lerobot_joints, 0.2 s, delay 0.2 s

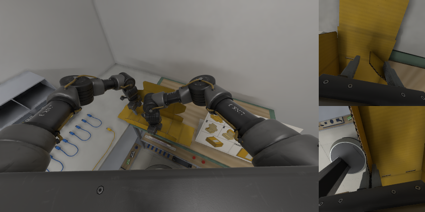R joints 73 -7 -112 83 -71 -12 116, 405 16 63, -3 -6 -100, 91 -41 -1, 3. L joints 74 13 -104 59 -64 0 23, 580 153 63, -4 -9 -100, 91 -41 0, 61. Torso joints 868. Base. Head -1 54. Camera 123 -1 754, 58 -1 -81, -2 -100 0
{"right_j1.pos": 73.5, "right_j2.pos": -7.3, "right_j3.pos": -112.1, "right_j4.pos": 82.9, "right_j5.pos": -71.5, "right_j6.pos": -12.0, "right_j7.pos": 115.6, "right_grip.pos": 2, "left_j1.pos": 73.9, "left_j2.pos": 13.3, "left_j3.pos": -104.4, "left_j4.pos": 59.5, "left_j5.pos": -64.4, "left_j6.pos": 0.5, "left_j7.pos": 22.8, "left_grip.pos": 55, "t1.pos": 868.3, "forward.pos": 0.0, "left.pos": 0.0, "turn_left.pos": 0.0, "pan.pos": -1.1, "tilt.pos": 54.5}

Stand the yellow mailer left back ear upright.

{"right_j1.pos": 73.3, "right_j2.pos": -7.2, "right_j3.pos": -112.2, "right_j4.pos": 82.6, "right_j5.pos": -71.2, "right_j6.pos": -12.1, "right_j7.pos": 115.3, "right_grip.pos": 0, "left_j1.pos": 73.7, "left_j2.pos": 13.0, "left_j3.pos": -104.0, "left_j4.pos": 60.8, "left_j5.pos": -64.6, "left_j6.pos": -0.5, "left_j7.pos": 24.2, "left_grip.pos": 55, "t1.pos": 868.1, "forward.pos": 0.0, "left.pos": 0.0, "turn_left.pos": 0.0, "pan.pos": -1.1, "tilt.pos": 54.5}
